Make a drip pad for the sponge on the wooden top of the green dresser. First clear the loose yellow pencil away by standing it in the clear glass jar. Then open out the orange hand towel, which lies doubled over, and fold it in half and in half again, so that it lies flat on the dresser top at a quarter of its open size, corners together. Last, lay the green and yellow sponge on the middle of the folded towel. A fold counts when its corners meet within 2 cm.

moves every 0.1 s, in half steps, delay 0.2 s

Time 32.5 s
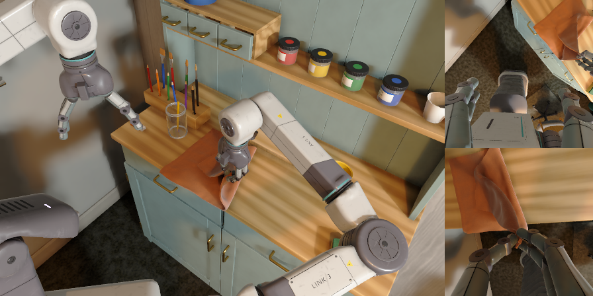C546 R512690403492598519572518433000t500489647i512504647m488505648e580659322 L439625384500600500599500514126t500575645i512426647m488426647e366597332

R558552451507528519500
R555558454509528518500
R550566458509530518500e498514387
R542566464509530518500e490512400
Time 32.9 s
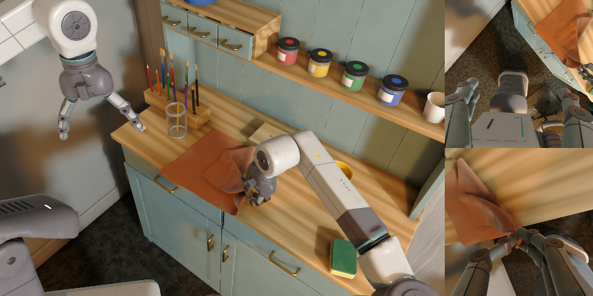C546 R526701393484595527552532421000t500489647i512504646m488505648e584663294 L439625384500600500599500514126t500575645i512426647m488426647e366597332

R534564471509528516500e488510416
R529558475506524515500e487508436
R519540482504518511500
R510524487505510507500
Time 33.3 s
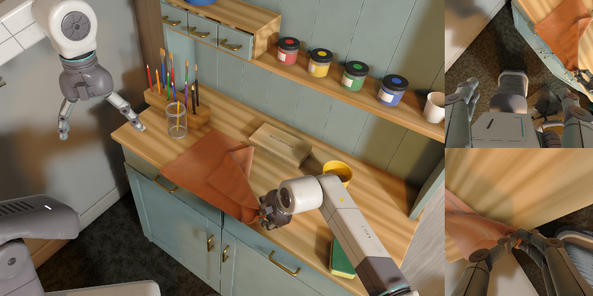C546 R534714386479591536532541415000t500489647i512504646m488505648e582665278 L439626384500600500599500514126t500575645i512426647m488426647e366598332

R504510494503504503500
R501502497
hold
hold
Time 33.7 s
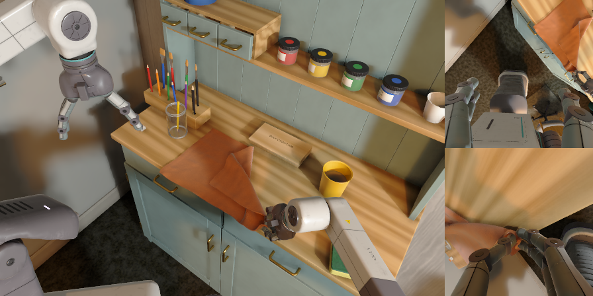C546 R537720384477588541522546414000t500489647i512504646m488505648e580665271 L439625384500600500599500514126t500575645i512426647m488426647e366597332

hold
hold
R497494499
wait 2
R499496498
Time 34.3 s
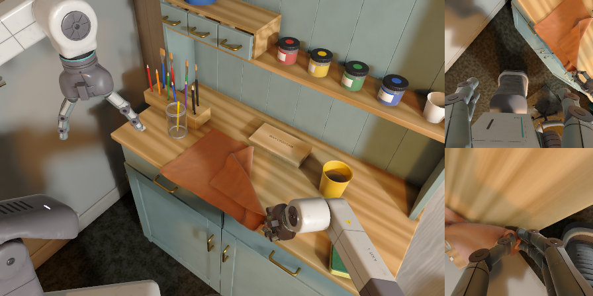C546 R537720384477588541522546414000t500489647i512504646m488505648e580665271 L439625384500600500599500514126t500575645i512426647m488426647e366597332

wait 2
Rt500511495i500495498m500491496
Rt500503497i500504499m500501497
Rt500493498i500513500m500511498
Rt500490499i500515501m500514499
Rt500488500i500513501m500514500
Rt500494500i500507500m500508500
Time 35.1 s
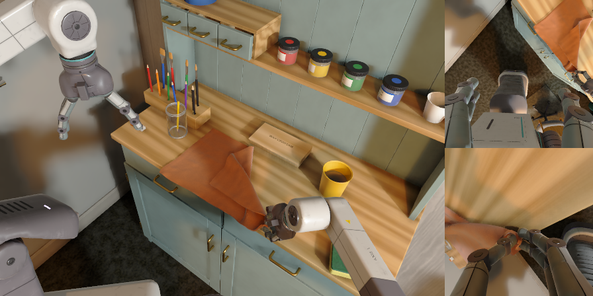C546 R537720384477588541522546414007t500487645i512511646m488510647e580665271 L439625384500600500599500514126t500575645i512426647m488426647e366597332

Ri500502500m500503500
hold
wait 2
R504488494t500497500i500503500m500503500 L501508504501498497500t500494500i500506500m500506500
R508478493 L505520513503494497500t500489500i500511500m500511500
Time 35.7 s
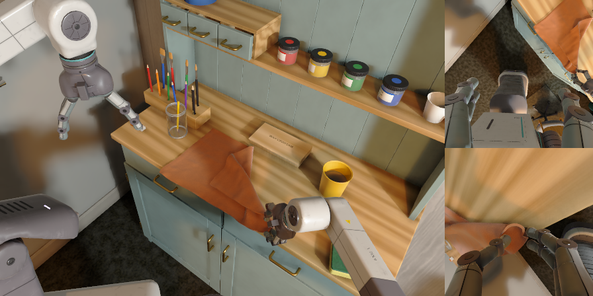C546 R537720384477588541522546414024t500479645i512520647m488520647e580665271 L439625384500600500599500514126t500575645i512426647m488426647e366597332

R507466495499494496500m500502500 L511540528504488494500t500488500i500512500m500512500
R505456502496488495500 L517562543505484491500t500490500i500511500m500511500
R495458519494480491500 L518578551506480489500t500493500i500511500m500511500
R482462535494474490500 L520584555507478486500t500495500i500511500m500511500
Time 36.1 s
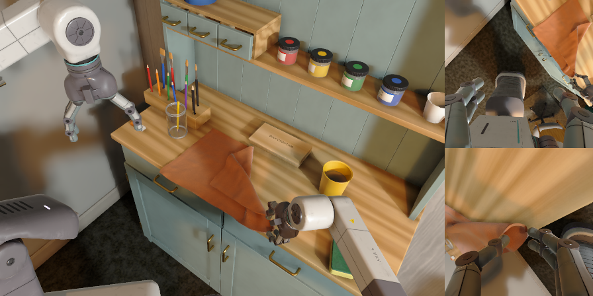C546 R539715384477589540525545414030t500476645i512523647m488523647e580665271 L441632389503600502598497520108t500563646i512438647m488438647e365600336

R470470542492470486500 L523584558509476486500t500495500i500511500m500511500e500530528
R462482545492470486500 L526582559509476486500t500494500i500511500m500511500e509530527
R454492546492468486500 L528580558509478486500t500492500i500511500m500511500
R448498549492468486500 L529580562510478487500t500492500i500504500m500504500
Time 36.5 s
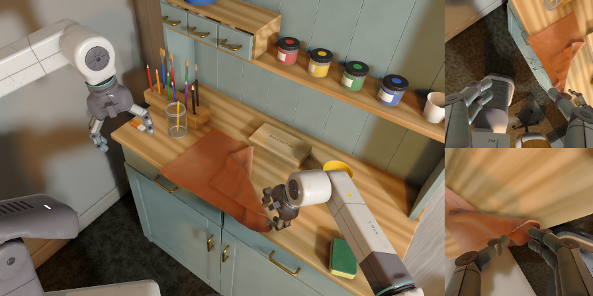C546 R535709391478593530545537419030t500476645i512523647m488523647e584663289 L447651402511599508592486536088t500556646i512451647m488451647e365607341

R447502549492468486500 L527578562508478488500t500491500i500505500m500505500
R446502548492468486500 L528578560507478486500t500491500i500504500m500504500
R444502548492468486500 L529580562509478486500t500491500
R446502548492470486500 L528578560510478487500t500495499i500507499m500507499
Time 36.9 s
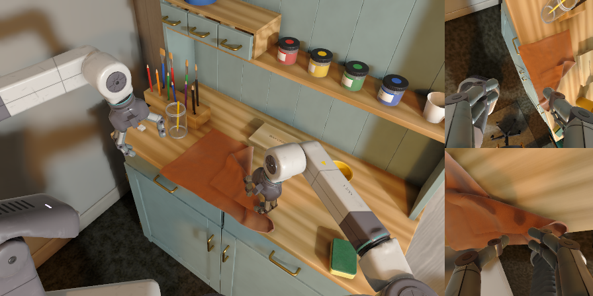C546 R526709401481596521564528428030t500476645i512523647m488523647e583663307 L453666414517597515585477547073t500548646i512458647m488458647e368613347

R445502550492468486500e461492606 L529580562510478487500t500500499i500501500m500501500e538552530
R447502549492468486500 L529578562508478488500t500496499i500503499m500503499e538554526
R448500547495468487500 L529578562508478488500t500499500i500498500m500498500e543560528
R445502546493468488500 L529580562510478487500
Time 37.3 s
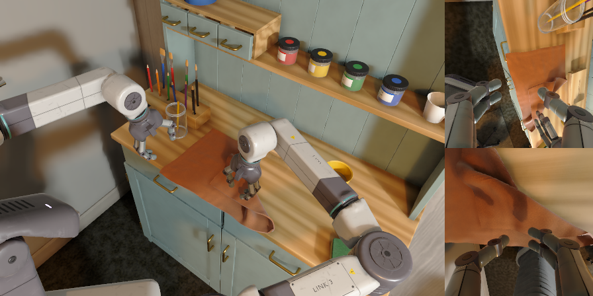C546 R514711412488599510582516445030t500476645i512523647m488523647e577662330 L460685429523594524573467559059t500540645i512464646m488464646e373623353

R451504543493472488500 L527574556508480488500
R454498540495474487500e442488571 L525560550508482488500e538578519
R467500526496480491500 L516544535507486491500
R480498515498488494500 L507524519
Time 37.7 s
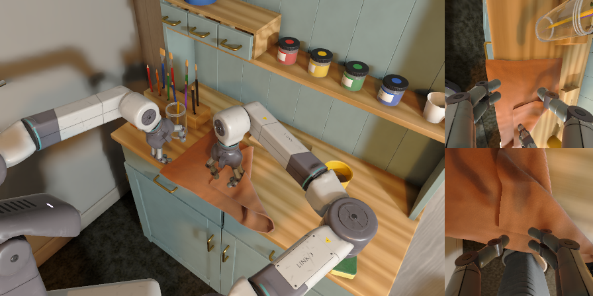C546 R502712423497600501594504467030t500476645i512523647m488523647e563660352 L467704444527590534559457569060t500539645i512462646m488462646e384640359

R491500504 L504512505504496499500
L500500500502498499500
hold
hold
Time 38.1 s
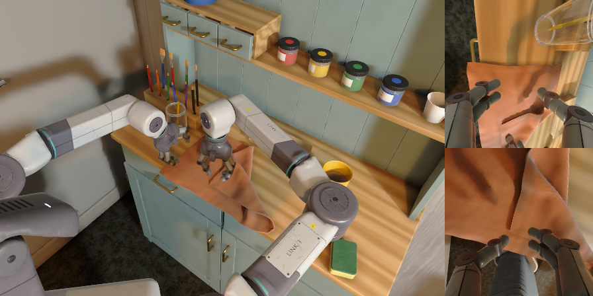C546 R499713426500600499597499474030t500476645i512523647m488523647e560660355 L469709448528588538553453570060t500539645i512462646m488462646e386644359

hold
hold
L498494494
L495492493
hold
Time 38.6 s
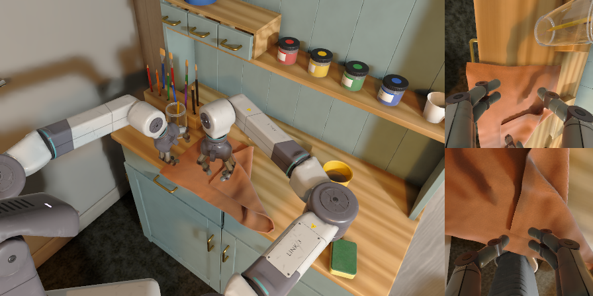C546 R499713426500600500597500474030t500476645i512523647m488523647e560660355 L469709448528588537553453570060t500539645i512462646m488462646e386643359

hold
hold
R501504497 L500506496
R504514494501502497500 L502516495
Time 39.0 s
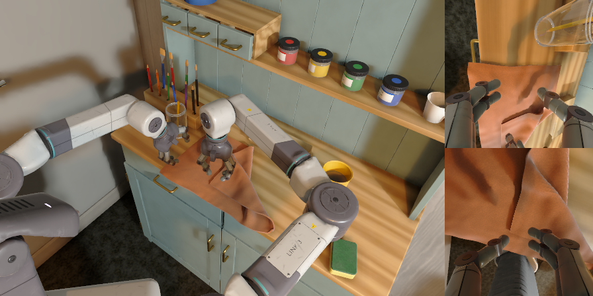C546 R499712426500600500597500474030t500476645i512523647m488523647e560660355 L469709448528588537553453570060t500539645i512462646m488462646e385643359

R508526493500504496500 L502528495
R508532493499506496500 L502536495e507542508
R506534493 L502536495
R505528496499502498500 L500530496
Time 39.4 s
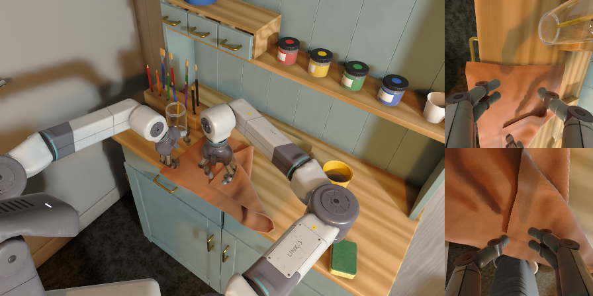C546 R500717426502600500596498472030t500476645i512523647m488523647e560661354 L469714448528588537553453570060t500539645i512462646m488462646e386645360

R503516497 L499516496
R500506496 L498506494
L499500496
hold
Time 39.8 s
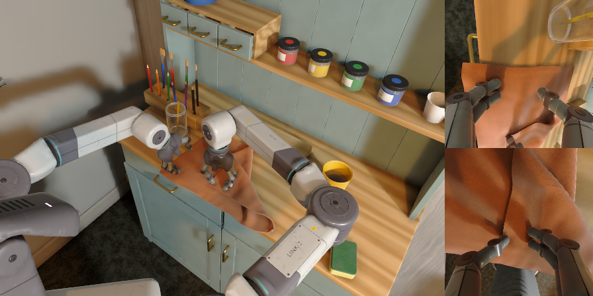C546 R501723425503600499596497471030t500476645i512523647m488523647e561663354 L470719447528588537553453570059t500539645i512463646m488463646e386650361

R499500498
hold
Rt500502500i500497500m500497500 Li500498501m500498501
R503500497t500504500i500495500m500495500
R509500494m500495500 L499500496
R510498494t500504500i500495500m500495500
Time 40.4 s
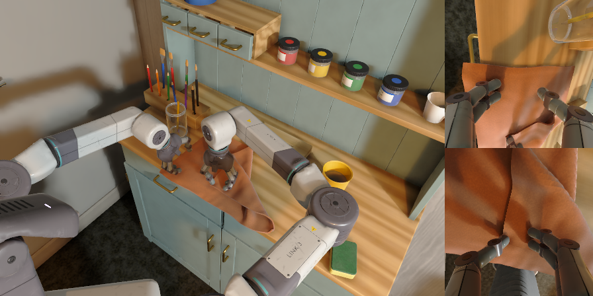C546 R501723425503600499596497471029t500476645i512522647m488522647e561663354 L470720447528588537553453571059t500539645i512463646m488463646e386650361

R510498494t500505500i500495500m500495500
R511500496i500496500m500495500 Li500497500
R509500496t500505500i500496500m500496500 Lm500497500
R509498494t500505500i500496500m500496500
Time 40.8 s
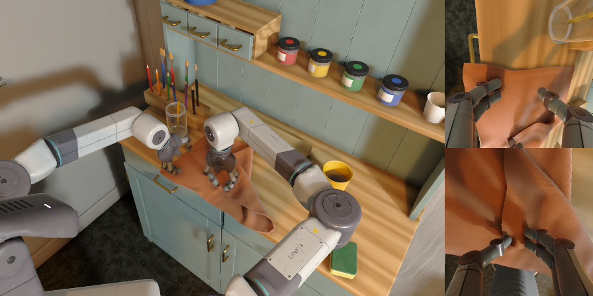C546 R503723424503600499596497471019t500480645i512516646m488516646e562663353 L470720447528589537553453571059t500539645i512463647m488463647e386650361

R509498494t500505500i500496501m500496501
R507500495t500506500i500496501m500496501
R507500495t500507499i500496500m500496500 Li500496500m500496500
Rt500502499i500495500m500494500
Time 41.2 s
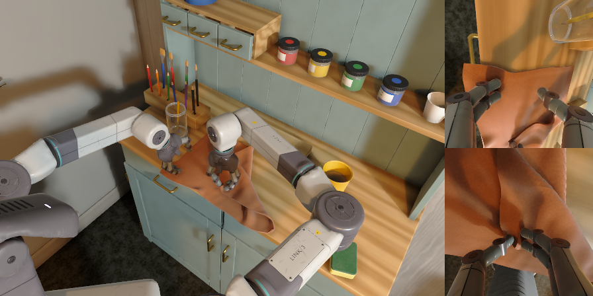C546 R505723424503600499596497471010t500483646i512510646m488510646e563663351 L470720447528588537553453571059t500539645i512463646m488463646e386650361

Ri500495500m500494500
Ri500495500m500495500 Li500496501m500496501
Ri500495499m500495499
R499500498t500506498i500498499m500497498
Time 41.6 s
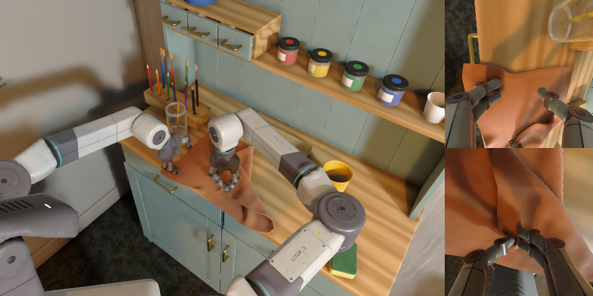C546 R506723424503600499596497471004t500484646i512505647m488505647e564663351 L470720447528588537553453571060t500539645i512462646m488462646e386650361

Rt500510497i500496498m500495497
Rt500512496i500495497m500494497
hold
hold
hold
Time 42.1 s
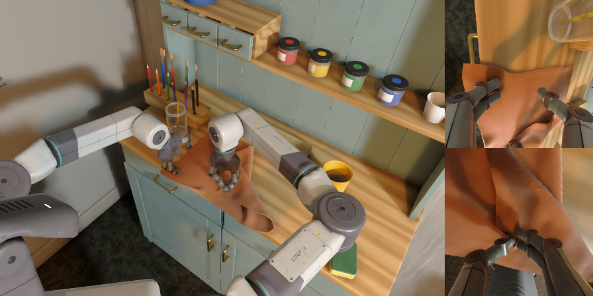C546 R506723424503600499596497471000t500487645i512502646m488503646e564663351 L470719447528588537553453571060t500539645i512462647m488462647e386650361

hold
R501490497
R504478499
R506456500501496497500 Lm500496500
R510438498502490495500m500493497
R519426499501480491500
R530424499502474488500e499472498
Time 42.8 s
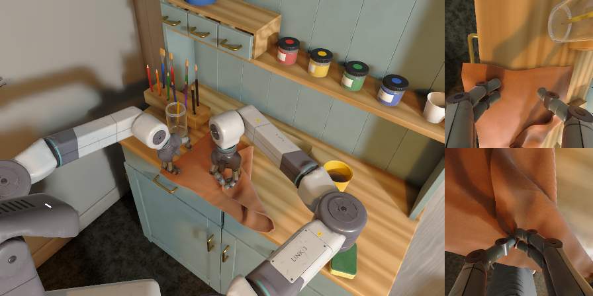C546 R507717424504600499596496473000t500487645i512502646m488503646e564661350 L470719447528588537553453571060t500539645i512462647m488462647e386650361

R539428500501470487500
R549436500501468487500
R562448503500468485500
R569460505501468487500i500495498
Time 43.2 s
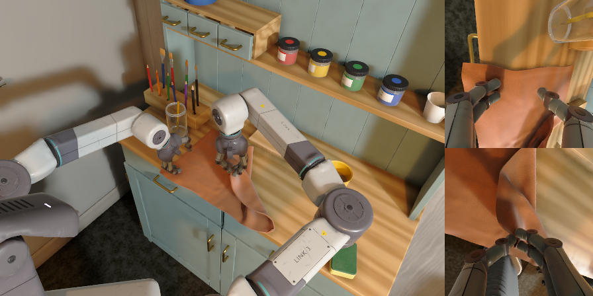C546 R515702424512599502599488492000t500487645i512502646m488503646e565655348 L470719447528588537553453571060t500539645i512462647m488462646e386650361

R575474504501468487500
R581486504503468486500
R581498504503470486500 Li500496500
R579508505501472487500
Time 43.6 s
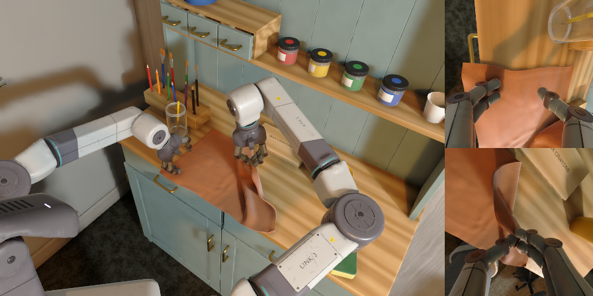C546 R528695425520598506597480513000t500488645i512502646m488503646e568655344 L470719447528588537553453571060t500539645i512462647m488462646e386650361

R578520506501472487500 Lm500497501
R575532504501472487500
R571542504502472488500
R567548506502472488500
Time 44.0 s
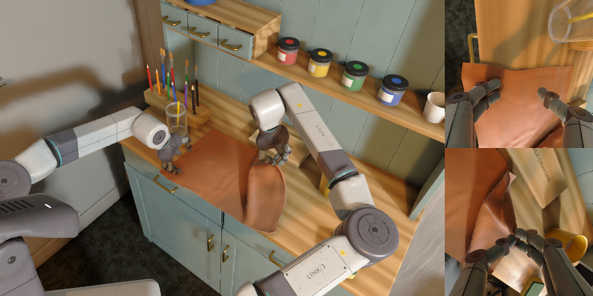C546 R548698427528595513588469535000t500488645i512502646m488502646e574657335 L470719447528588537553453571060t500539645i512462646m488462647e386650361

R560554504502472488500
R555560504502472488500
R545558504504474488500
R539556500502476488500 Lm500498500
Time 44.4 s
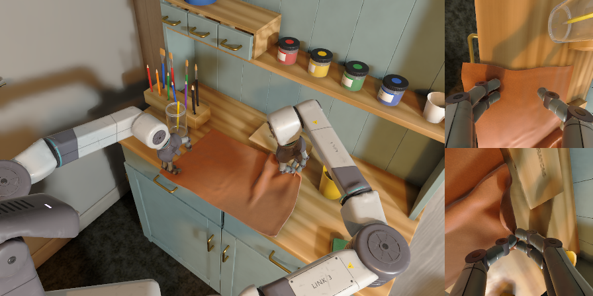C546 R562708429532593519578463551000t500488645i512502646m488502646e577660329 L470719447528588537553453571060t500539645i512462646m488462647e386650361

R525540498501482493500
R513522499502490495500
R504508500501496497500
R501500497500498500500
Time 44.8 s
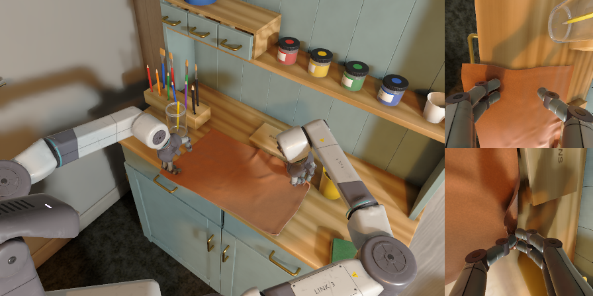C546 R570720429535590526565457562000t500488645i512502646m488502646e579662324 L470719447528588537553453571060t500539645i512462646m488462647e386650361

Li500497501
R499498498
hold
R500498500m500494497
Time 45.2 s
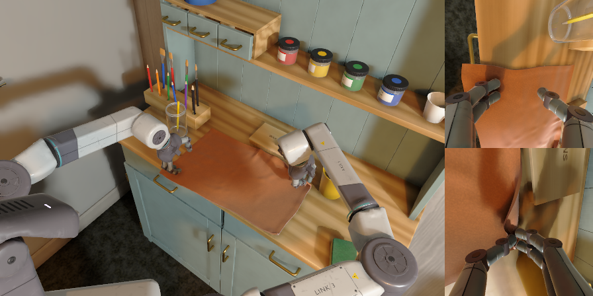C546 R571722430535590527564456564000t500488645i512502646m488502646e579662324 L470719447528588537553453571060t500539645i512462647m488462647e386650361

R503498503t500503498i500501499m500500499
R505498507t500496500i500511501m500511500
R506498509t500491500i500517500m500516500
R506498509t500490501i500516501m500517500
R505500507t500491501m500510500
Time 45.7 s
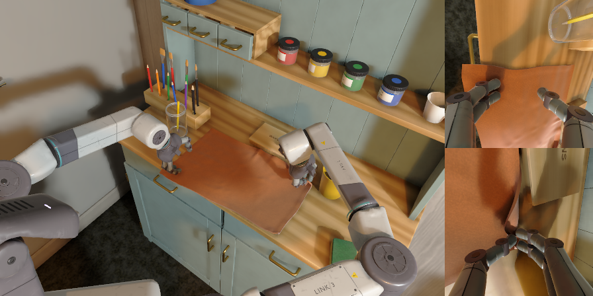C546 R572722431535590527564456564003t500487645i512507646m488508646e579662325 L470719447528588537553453571060t500539645i512462647m488462647e386650361

R504502505t500493501i500504500 Li500497500
R502502506t500494501i500501500
R501504504t500494502
R501504502 Li500496500
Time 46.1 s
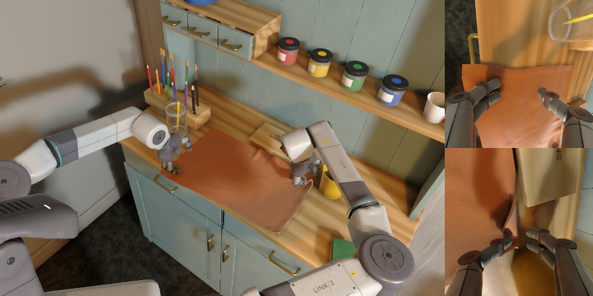C546 R573721432535590527564456564022t500480644i512520647m488520646e579662325 L470719447528588537553453571060t500539645i512462647m488462647e386650361

hold
hold
R500494500t500491502i500503500m500503500 L499488498
R496482501502502499500 L497474497
R489468500503508501500t500491502 L487456494i500498500
